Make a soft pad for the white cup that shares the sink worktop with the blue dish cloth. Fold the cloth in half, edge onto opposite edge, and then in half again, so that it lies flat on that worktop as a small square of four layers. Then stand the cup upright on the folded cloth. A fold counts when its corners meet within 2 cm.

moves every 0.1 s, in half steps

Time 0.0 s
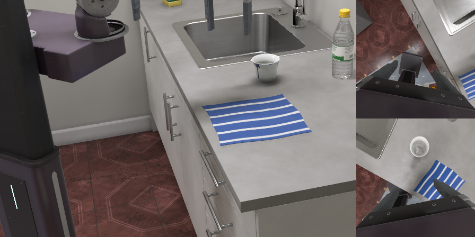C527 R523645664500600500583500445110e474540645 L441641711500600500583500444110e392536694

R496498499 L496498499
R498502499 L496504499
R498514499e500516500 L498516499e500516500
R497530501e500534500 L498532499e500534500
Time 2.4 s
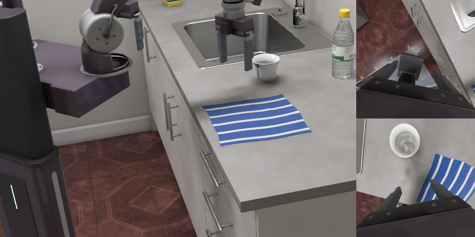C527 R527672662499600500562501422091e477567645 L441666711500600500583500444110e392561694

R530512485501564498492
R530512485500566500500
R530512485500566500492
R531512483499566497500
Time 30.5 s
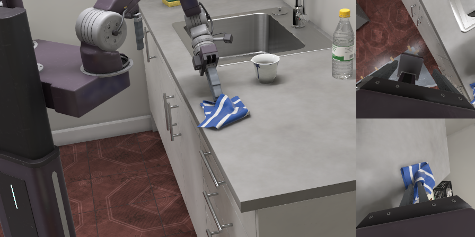C527 R512690647517567428513426435015e479588675 L441666711500600500583500444110e392561694

R494476511
R493462521
R490452524502500501500
R486448517506500502503
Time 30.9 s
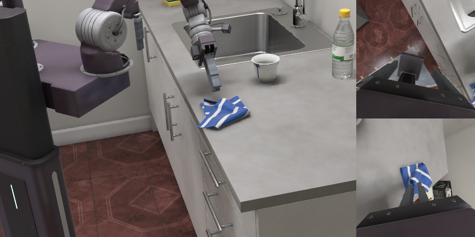C527 R511682651517568429514427434018e476584674 L441666711500600500583500444110e392561694

R482460484521500507500
R480476447539500511503
R476488425549502512500
R474494420551502512500
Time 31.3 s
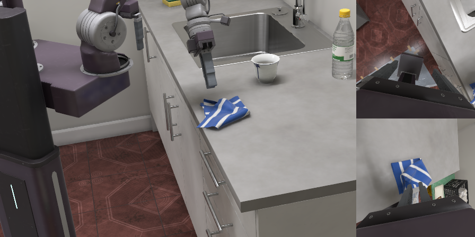C527 R507678640511586450518449416021e471567658 L441666711500600500583500444110e392561694

R472502419551500512500
R472508424551500512503
R476514431547502511500
R481516437541500509500
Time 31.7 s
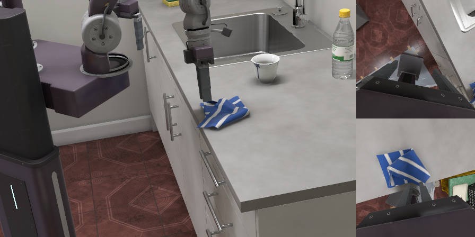C527 R502680625503599484521484403024e467559635 L440666711500600500583500444110e392561694

R484524446534498507500
R487538458523500506500
R492544474513500504500
R495536490
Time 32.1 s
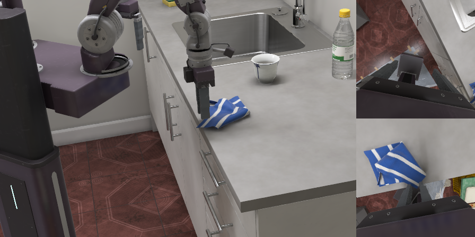C527 R500688617499600500521500402024e473562623 L441666711500600500583500444110e392561694

R496522499
hold
R497500503
R497498501
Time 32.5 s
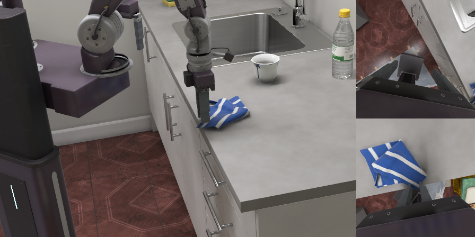C527 R500690617499600499521500402024e475564622 L440666711500600500583500444110e392561694

hold
hold
hold
R497502501
R497506501
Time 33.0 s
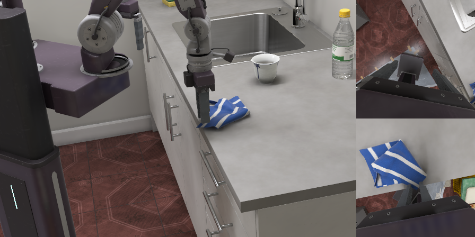C527 R500691617499600499521500402024e475564622 L441666711500600500583500444110e392561694

R497508501501500498500
R500510500
R498510499
R498510499
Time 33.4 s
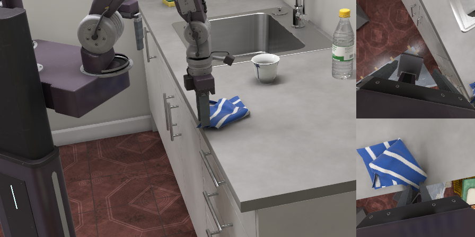C527 R500693617500600500521500402024e477565621 L441666711500600500583500444110e392561694

R497510501
R499510502
R499508502
R498508499
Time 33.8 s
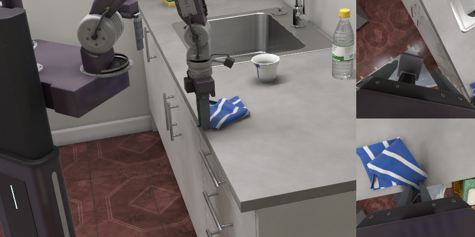C527 R500695617500600500521500402024e479567621 L440666711500600500583500444110e392561694

R498498499
hold
hold
hold
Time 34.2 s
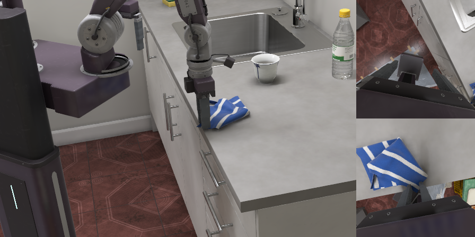C527 R500695617500600500521500402024e479566621 L441666711500600500583500444110e392561694

hold
R497500501
hold
hold
R498502499500500500492
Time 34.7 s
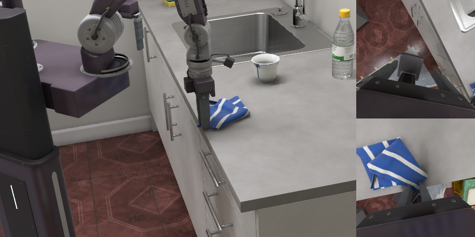C527 R500695617500600500521500402024e479566621 L441666711500600500583500444110e392561694

hold
R497502501
hold
R498504499500500500493
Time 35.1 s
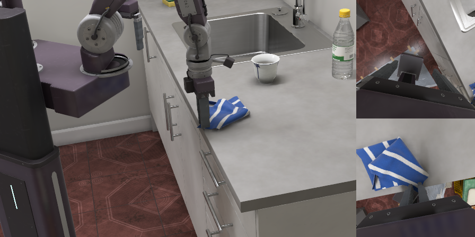C527 R500695617500600500521500402008e479567621 L440666711500600500583500444110e392561694

hold
R498502499500500500497
hold
R498504499500500500497
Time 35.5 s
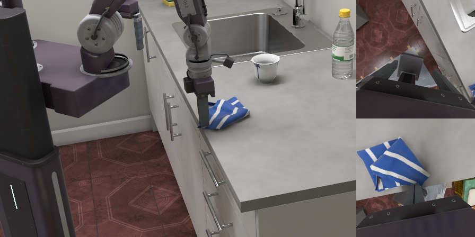C527 R500695617501600500521500402000e479567621 L440666711500600500583500444110e392561694

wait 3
R498502499
hold
hold
R498492499500498500500
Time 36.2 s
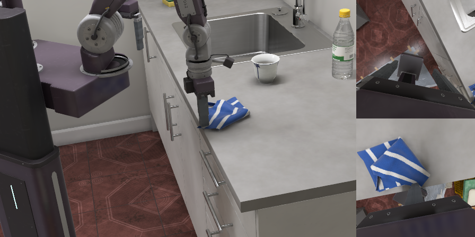C527 R500695617501600501521500402000e479567621 L440666711500600500583500444110e392561694

R498486499497496501526
R499488497497484501500
R499490496499474502540
R499492496499472502500
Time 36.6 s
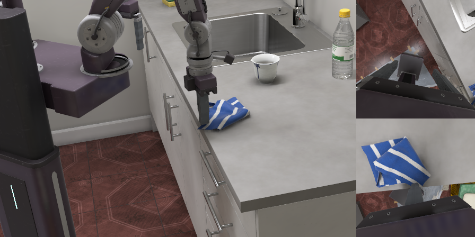C527 R500693616499600500534500406000e477565621 L441666711500600500583500444110e392561694

R499494496500478500500
R499496497500488500500
hold
hold
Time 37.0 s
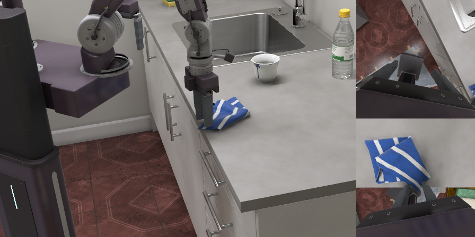C527 R500692616499600500541500409040e477565621 L441666711500600500583500444110e392561694

hold
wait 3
R498502499500500500497
R499506497
R501508496501500498500
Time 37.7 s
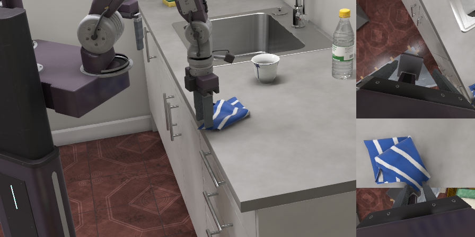C527 R500693616499600500541500409037e478565621 L440666711500600500583500444110e392561694

R501508498
R498510499
R497510501
R497508501
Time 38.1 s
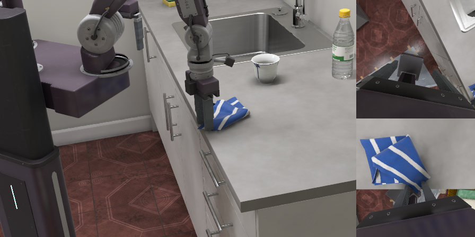C527 R500695615500600500541500409037e479567620 L441666711500600500583500444110e392561694

R497498501
hold
hold
hold
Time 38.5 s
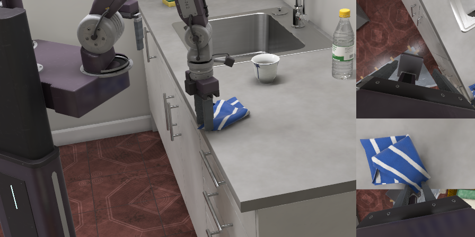C527 R500695615500600500541500409037e479567620 L440666711500600500583500444110e392561694

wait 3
R500502500
R500504500500498500492
R498504499
R498506499
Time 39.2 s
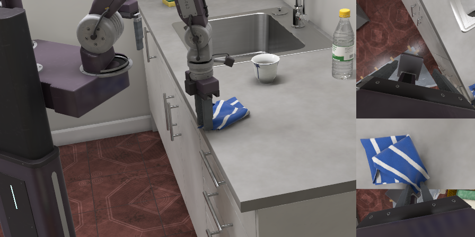C527 R500695615500600500542500409029e479567620 L440666711500600500583500444110e392561694

R499506502500502500492
R497504501
R498504499500500500492
hold
